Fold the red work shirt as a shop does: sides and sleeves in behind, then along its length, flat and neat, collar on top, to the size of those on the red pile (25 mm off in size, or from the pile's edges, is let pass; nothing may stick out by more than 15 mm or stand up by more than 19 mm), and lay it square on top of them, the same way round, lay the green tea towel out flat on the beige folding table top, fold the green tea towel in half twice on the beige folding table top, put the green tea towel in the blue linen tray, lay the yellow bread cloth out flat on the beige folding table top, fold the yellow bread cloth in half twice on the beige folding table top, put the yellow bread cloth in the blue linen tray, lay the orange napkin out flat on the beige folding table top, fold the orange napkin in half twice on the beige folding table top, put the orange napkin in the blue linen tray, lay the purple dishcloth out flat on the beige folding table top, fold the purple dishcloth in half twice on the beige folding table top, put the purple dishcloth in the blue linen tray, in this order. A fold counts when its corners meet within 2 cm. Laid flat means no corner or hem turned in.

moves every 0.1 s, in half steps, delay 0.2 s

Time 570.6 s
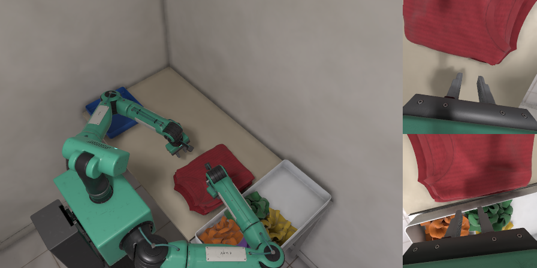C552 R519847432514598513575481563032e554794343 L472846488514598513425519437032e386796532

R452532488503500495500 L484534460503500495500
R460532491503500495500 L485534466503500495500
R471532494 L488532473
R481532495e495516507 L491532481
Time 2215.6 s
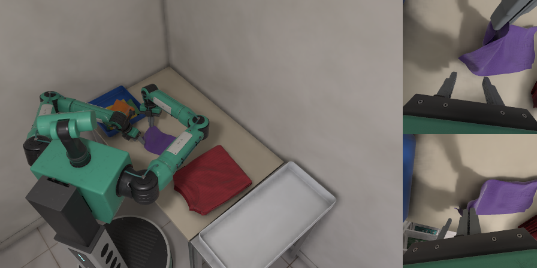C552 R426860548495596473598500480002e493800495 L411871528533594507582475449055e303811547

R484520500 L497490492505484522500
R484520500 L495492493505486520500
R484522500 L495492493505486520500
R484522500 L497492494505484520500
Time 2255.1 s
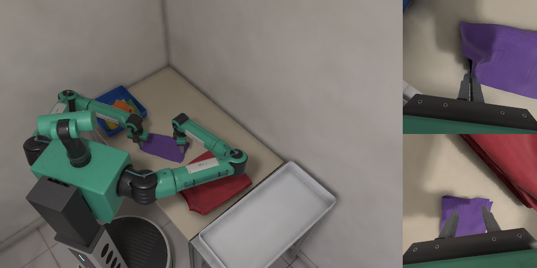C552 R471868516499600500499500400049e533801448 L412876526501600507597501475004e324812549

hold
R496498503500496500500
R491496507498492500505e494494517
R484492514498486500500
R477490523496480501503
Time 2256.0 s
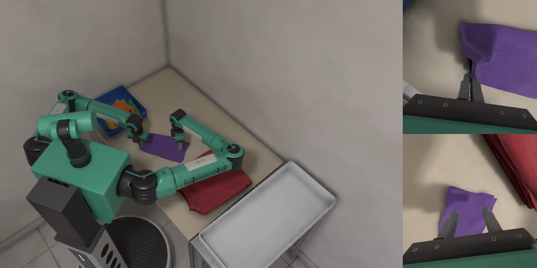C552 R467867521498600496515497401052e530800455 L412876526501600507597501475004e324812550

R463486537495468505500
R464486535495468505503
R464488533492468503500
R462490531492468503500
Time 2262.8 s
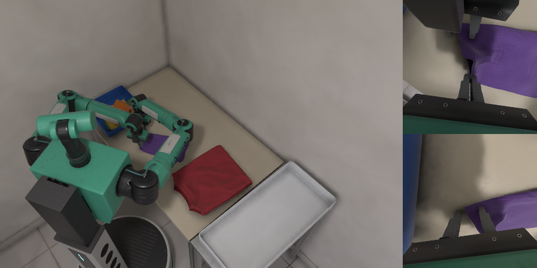C552 R409882549495594467597496476033e475813501 L412876526501600507597501475004e324812549

R511508492
R509506495498500498496
R509506495
R507506495500500498495
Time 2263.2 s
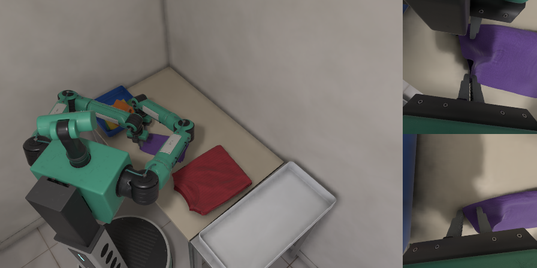C552 R411882549497595468597495477023e476813501 L412876526501600507597501475004e324812550

R507508495
R507508495500500498495
R509506495499500496500
R509506495499500496494
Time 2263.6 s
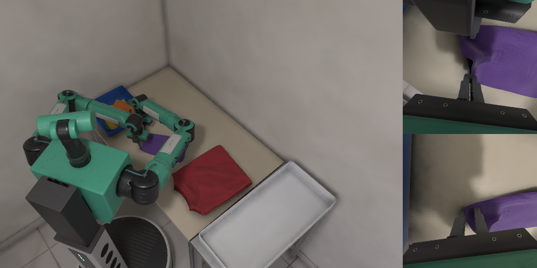C552 R412882549498594467597494476015e477813500 L412876526501600507597501475004e324812550

R507506495
R507506495500500498497
R509506495499500496500
hold
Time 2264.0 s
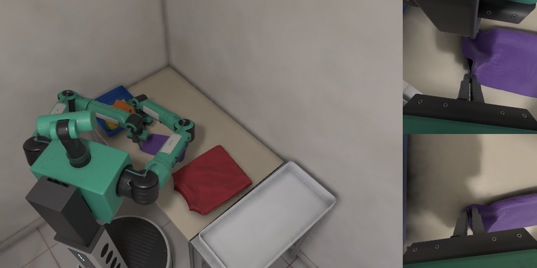C552 R413882548500594467597492477006e477812500 L412876526501600507597501475004e324812550

R505506495
hold
hold
hold
hold
R503508495
hold
R503506495
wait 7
R503508495
hold
hold
R504506497
hold
hold
R503508495
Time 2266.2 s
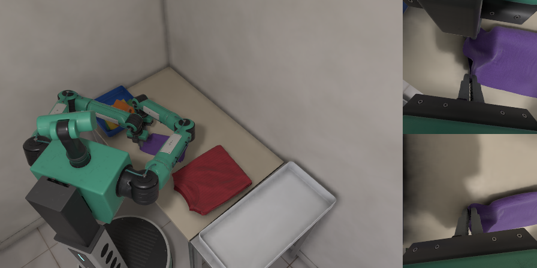C552 R414882548501594467597491477006e477812500 L412876526501600507597501475004e324812550

hold
R503506495
hold
hold
hold
hold
hold
hold
R501508496
hold
hold
R501506496
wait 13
R503508495
hold
R501506496
hold
hold
hold
R502506498
R502502498
hold
R502500500
hold
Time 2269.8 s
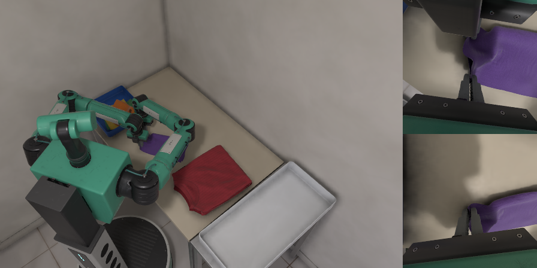C552 R414882548501594467597491477006e477812501 L412876526501600507597501475004e324812550

R502500498
R502500498500500500495
hold
R502502498
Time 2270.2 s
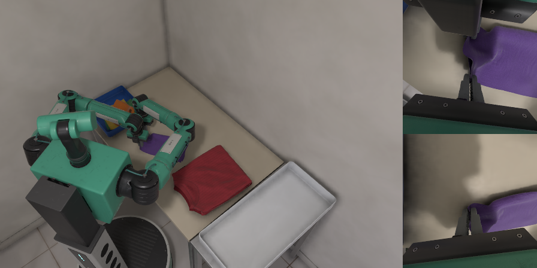C552 R414882548501594467597491477005e477812501 L412876526501600507597501475004e324812550

L500500498
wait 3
R502498498500500502500
R504492497501500504500
R504484497501502508500
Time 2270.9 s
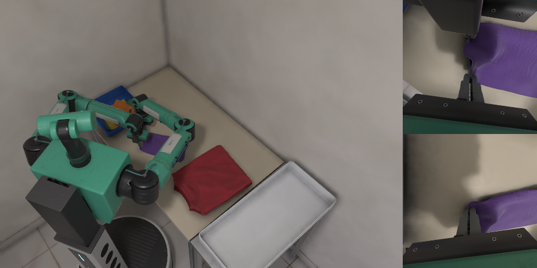C552 R414882548501594467597491477002e477812501 L412876526501600507597501475004e324812550

R504478497501502510500
R502478498501500508500
R502484500501500506500
R500490500501500504500
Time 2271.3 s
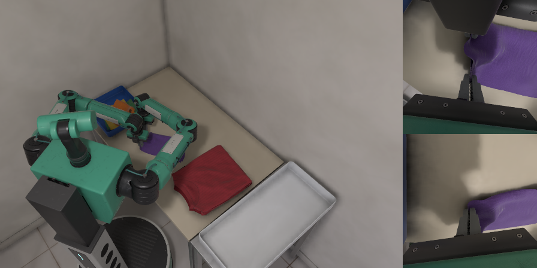C552 R415879548496594467597496476002e480811499 L412876526501600507597501475004e324812550

R500496498
hold
hold
R502496498 L502494498
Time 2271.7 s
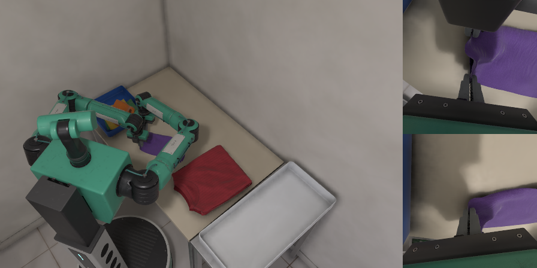C552 R415877548494594467597498476002e481811499 L412876526501600507597501475004e324812550

R504490497 L504490497
R505482495 L506484497
R507478493 L507478495
R513472492 L511470492
R517468492 L515468492
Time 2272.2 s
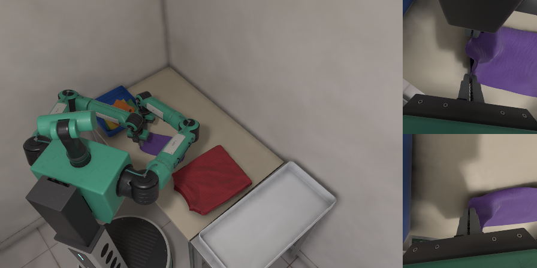C552 R416875548494594468597498476002e483810499 L413874526501600507597501475004e325811550

R521468491500502500500 L519468493
R521472491 L521472493
R523474491 L523474491500502500500
R527476490 L525476489
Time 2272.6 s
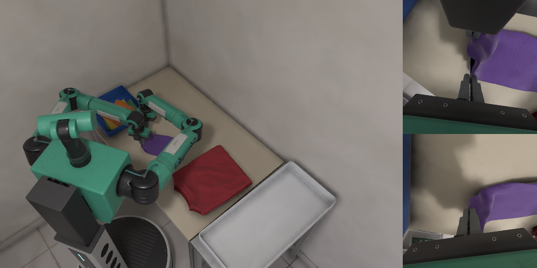C552 R419870547493594468597498475002e486807498 L416868525501600507597501475004e327809550

R529478490 L525478489
R531480490500502500500 L527482490
R531482488 L529484490
R531484488 L531484488500502498500
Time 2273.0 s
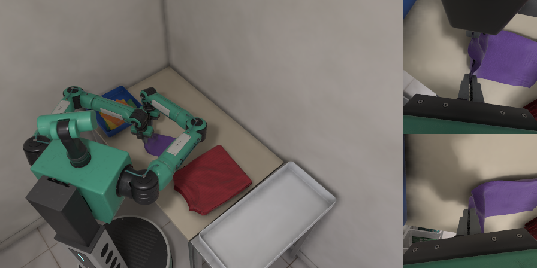C552 R425864545493594468597499475002e493804495 L422863523501600507597501474004e335806550

R533486487 L530488486
R533488487500502500500 L530490486
R535490489 L531492488
R535492489 L531492488502502500500
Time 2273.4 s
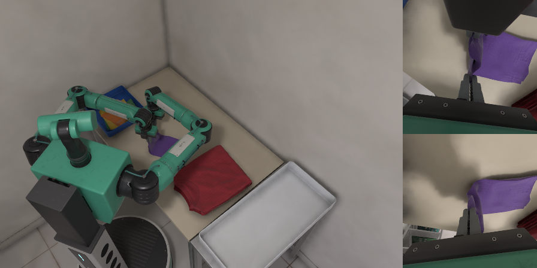C552 R432861543493594468597499474002e499803491 L428861520502600506596500474004e341805550

R535494487 L531494488
R533496487500502500500 L531496488500502500500
R533496487 L531498488
R533498487 L531500488
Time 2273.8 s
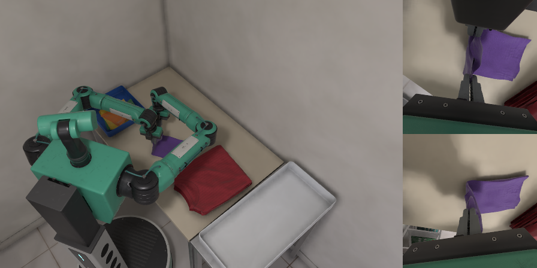C552 R438860541493594468596499474002e503802488 L434860519502600507596500473004e347805548

R535500487500502500500 L530502486
R534502485 L531504488500502500500
R534504485 L531504488
R533506487 L529506488
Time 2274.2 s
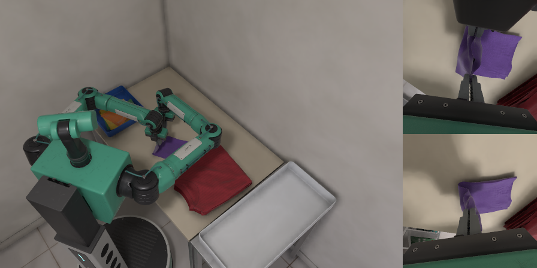C552 R446860539492594468596499472002e508802484 L441860516501600506596500472004e354805547

R533508489500502500500 L528508486502502498500
R531508490 L528510486
R533508487 L529510488
R531510488500502500500 L529510488
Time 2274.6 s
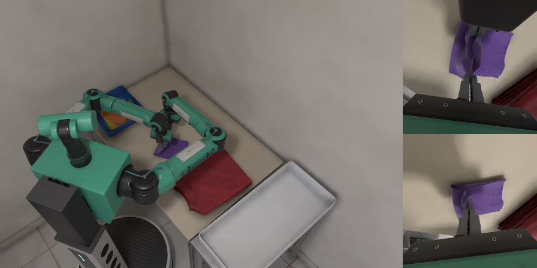C552 R454862536491594468596499471002e514802478 L448862513502600507596500471004e362806543

R527510488 L525510489
R521508491 L519510489500502500500
R513504494 L513506494
R505502495 L508502497
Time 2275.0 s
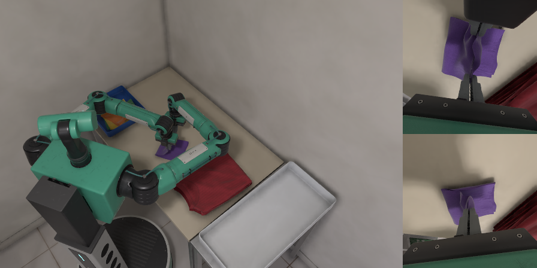C552 R460864534491594468596499470002e517803475 L454864511502600507596500471004e366807541

R502500498 L502500498
hold
hold
hold
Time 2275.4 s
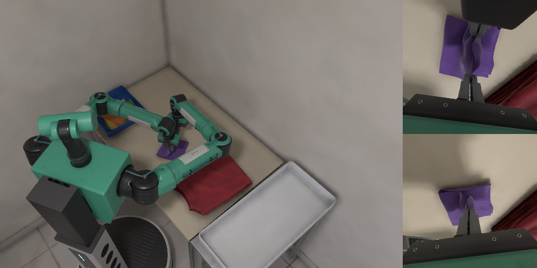C552 R462865533491594468595499470002e518803473 L456865511502600507595500470004e368807540

hold
hold
R496498499 L496498501
hold
L496498499
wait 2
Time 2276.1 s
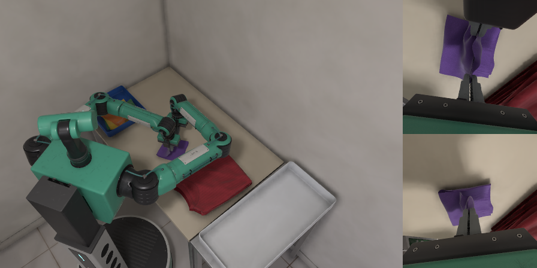C552 R462865533491594468595499470002e518803473 L456865511502600507595500470004e368807540

hold
L500500500
R502502498 L502502498
R506506497 L504504497
R509508495 L506508497
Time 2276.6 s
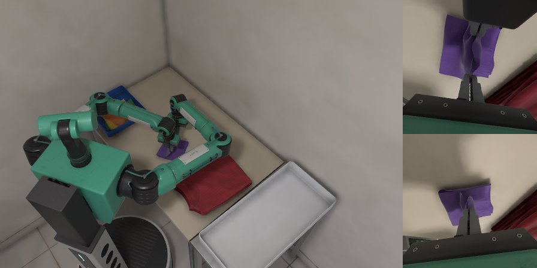C552 R462865533491594468595499470002e518803473 L456866511502600507595500470004e368807540

R513510494500502500500 L510512497
R515514494 L512512496
R515516494 L514512496500502500500
R513514492 L511512494
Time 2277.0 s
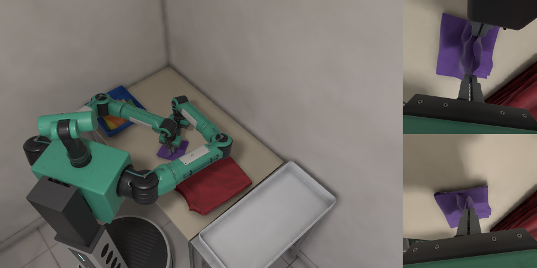C552 R465868533491594468595499470002e519804472 L458868510502600507595500470004e370808539

R511514492 L511514494
R511514494502502500500 L509516495
R514514496 L510516497
R514514496 L512516496
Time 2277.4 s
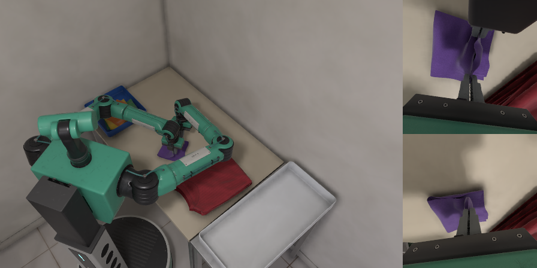C552 R468871532491594468595499470002e520805470 L461871510502600507595501469004e372809537

R511514494 L512516496
R511514494 L510516497
R512514496 L508518497
R510514497 L507518495
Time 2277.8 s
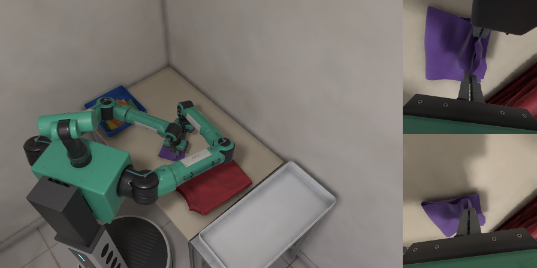C552 R471875531490595469595500469002e521807468 L464875509501600507595501469004e375811535

R508514497500500500500 L505518495
R503512495 L504514497
R502508498 L502510498
R500504498 L500504498
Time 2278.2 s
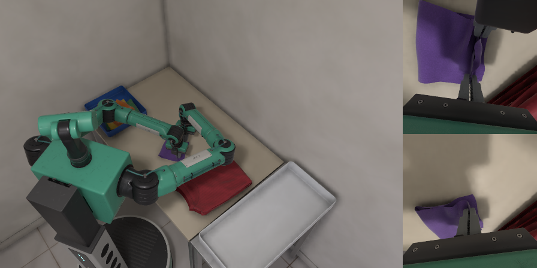C552 R474878530490594469595500469002e522808467 L466879509501600507595501469004e377814533

R500504498
L498500500
hold
hold
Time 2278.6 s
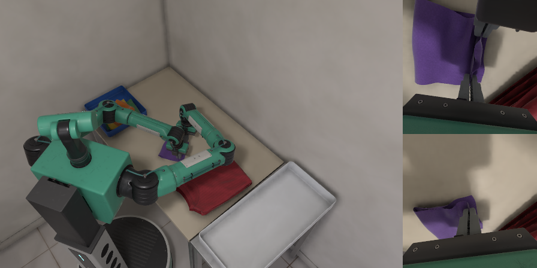C552 R474879530490595469595500469002e522808466 L466880508502600507595501469004e377814533

R500504498500500500514 L500498500
R500502498500500500508 L502498498500500500506
R502502498 L504498497
R504496497500500500506 L504498497500500500510
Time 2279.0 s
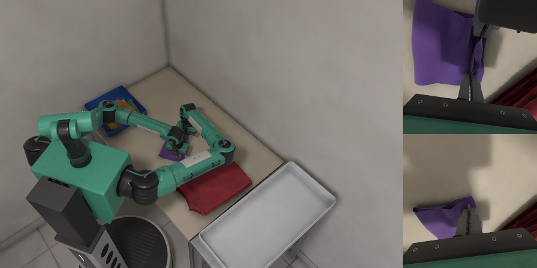C552 R474879530490594469595500469011e522808466 L466881509502600507595501469004e377814533

R503494495 L503498495
R503494495500500500507 L503498495500500498503
R502496498 L502498498
L500498500
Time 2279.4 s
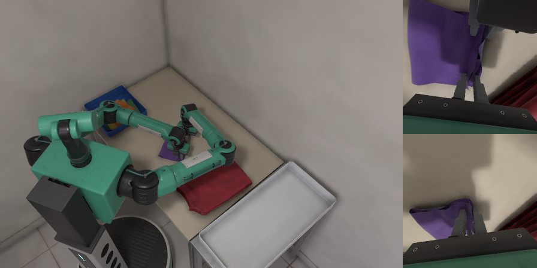C552 R476879530490594469595500469018e523808465 L468881508502600507595500469018e379814532

R500498498
hold
hold
hold
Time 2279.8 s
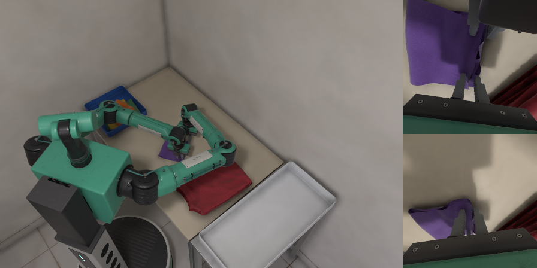C552 R476879530490594469595500469018e523808465 L468881508502600506595500469018e379814532

L500498498
R500496498 L502498498
R504496497 L505498495
R507496495 L507498495
R509496495 L511498494
